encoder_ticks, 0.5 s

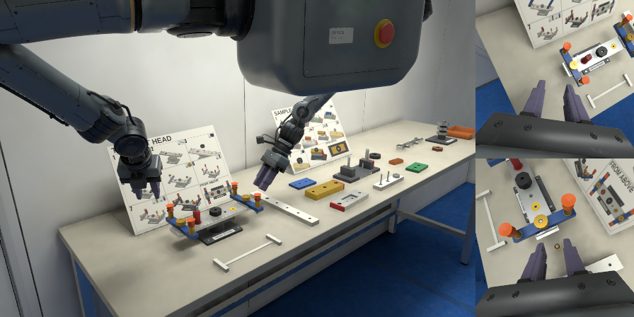R joints 70 37 -123 86 -16 10 -128, 439 -113 108, 3 58 -81, 100 -6 -1, 32. L joints 82 87 -138 135 -7 -34 -105, 308 296 226, 47 -21 -86, -42 -91 0, 34. Torso joints 671. Base. Camera -585 478 618, 85 -42 -33, -45 -89 -3
2850,2469,643,3031,1863,2163,587,32,2986,3043,479,3589,1973,1658,858,34,671,0,0,2048

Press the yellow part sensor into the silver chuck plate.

2794,2426,643,2944,1896,2181,572,32,2986,3043,479,3588,1974,1658,857,34,671,0,0,2048
